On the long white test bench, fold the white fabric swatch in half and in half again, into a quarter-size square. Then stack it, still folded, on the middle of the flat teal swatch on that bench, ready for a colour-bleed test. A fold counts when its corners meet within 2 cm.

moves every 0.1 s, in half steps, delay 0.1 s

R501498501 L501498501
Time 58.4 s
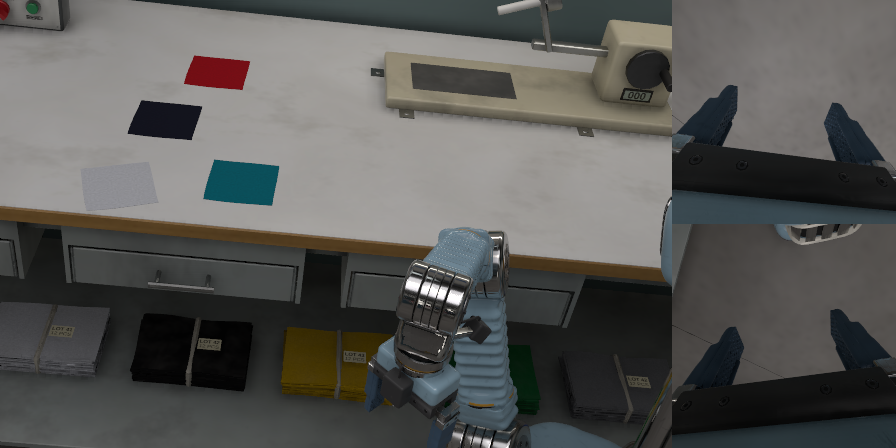C538 R549731441500600500570500428094e575712505 L601731351500600500570500428094e660713385

R501494501 L501492501
R501482501e500484500 L501482501e500484500
R503466500e500468500 L501466501e500468500
R503450500e499456499 L503452500e500456500
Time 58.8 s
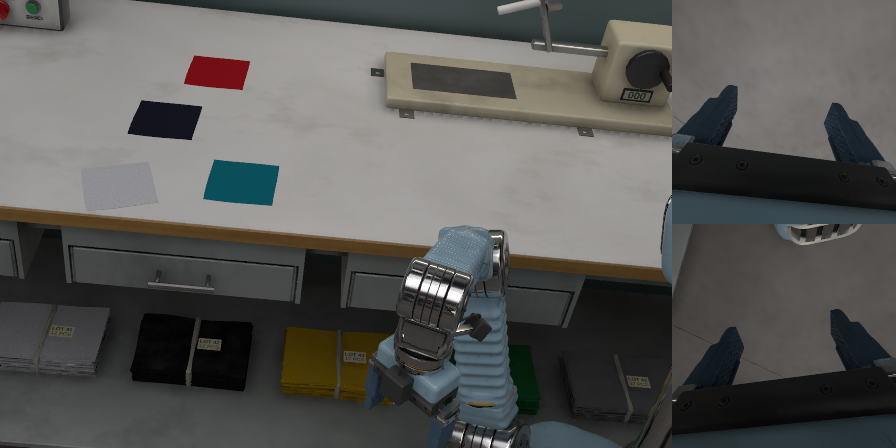C538 R549726441500600500570500428094e575709505 L601727351500600500570500428094e660710385

R501442501e496454493 L503442500e491454502
R500442500e497454494 L500442500e493454504
R501446501e499452496 L500444503e496452504
R501452501e500452500 L501450501e501452499
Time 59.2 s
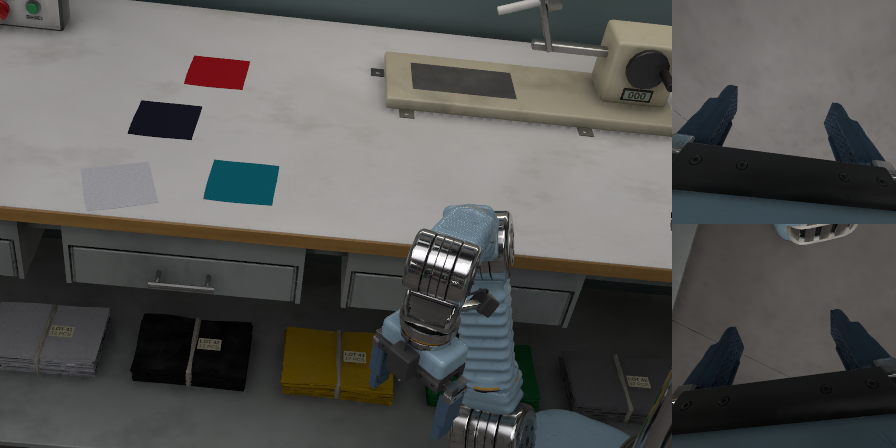C538 R549716441500600500570500428094e575700504 L601716351500600500570500428094e658701386

R501452501e500452500 L501452501e500454497
R501452501e500454500 L501452499e500454497
R501448501e499454499 L501448501e499454501
R501448501e499452499 L501448501e500454500
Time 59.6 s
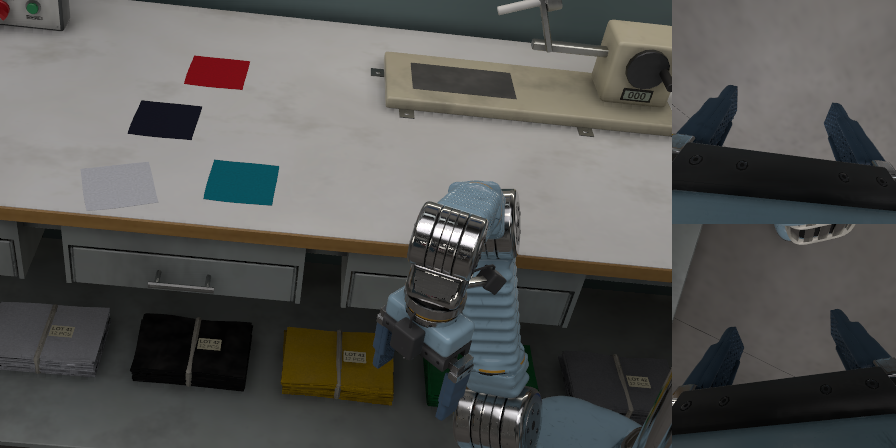C538 R549706442500600500570500428094e575690504 L601706351500600500570500428094e659691386

R501456501e501452501 L501456501e504454496
R503470500e505458506 L501470499e509460495
R503484500 L501484501
hold
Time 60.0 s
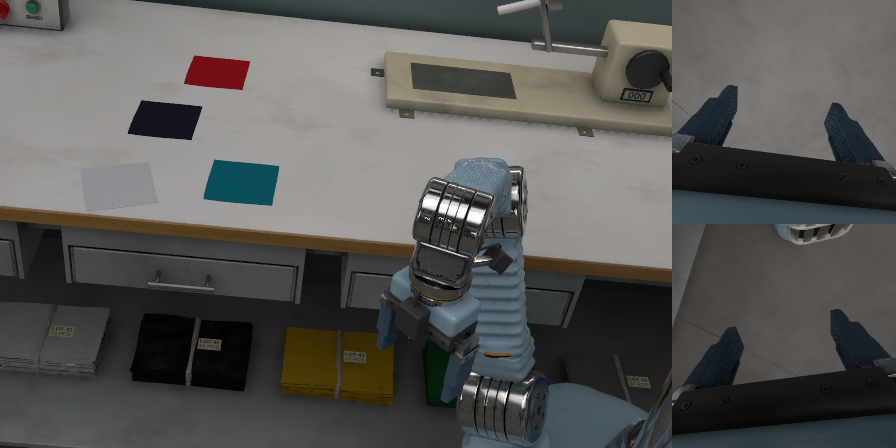C538 R549701441500600500570500428094e576683505 L601702351500600500570500428094e660684385

hold
hold
hold
R480498510498502504493
R455496522497502506500
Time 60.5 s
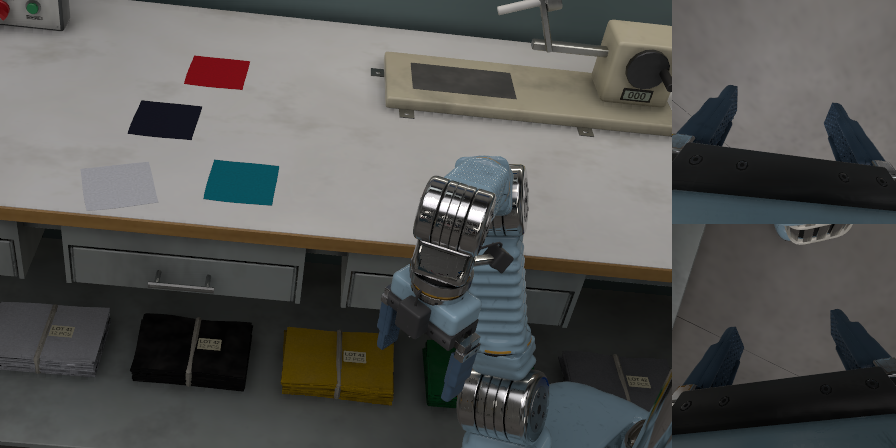C538 R547701442499600500570500428092e576683505 L601702351500600500570500428094e660684385

R430496533495504507500
R416494541494506511493
R408496551492508512500
R404494557494508514493
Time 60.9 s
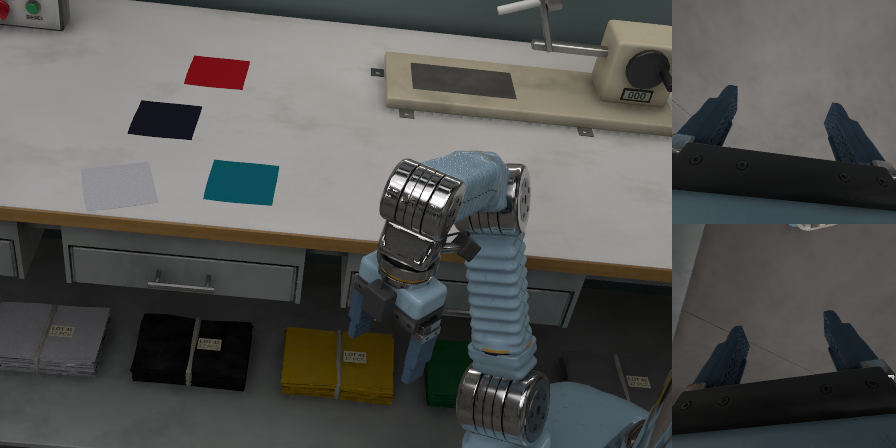C538 R534701448494600497567501426080e576683507 L601701351500600500570500428094e660684385

R400494563494508514500
R402496564492508515493
R406496569492508515500
R409496572492508515493
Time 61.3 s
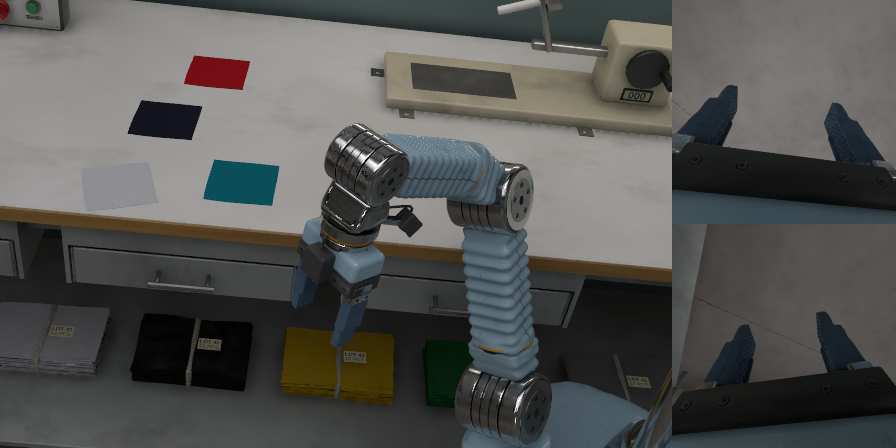C538 R514701460486599492563503423066e575684509 L601701351500600500570500428094e660684385

R411496575492508515500
R414496578492508515493
R417494581492508518500 L503498500
R419494584492508518493
